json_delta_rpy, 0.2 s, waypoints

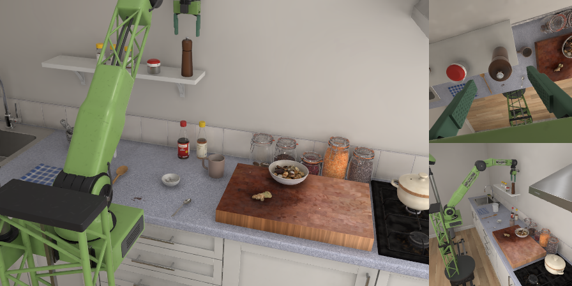R 995 13 1546, 0 0 -100, 0 -100 0, 89. Base. Camera -817 -619 1956, 86 23 -45, 27 -96 3

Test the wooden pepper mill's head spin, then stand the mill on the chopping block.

{"arm": {"position": {"x": 1.0, "y": 0.0, "z": -63.3}, "rotation": {"roll": 0.0, "pitch": -0.1, "yaw": 0.0}, "grip": 0.76}}
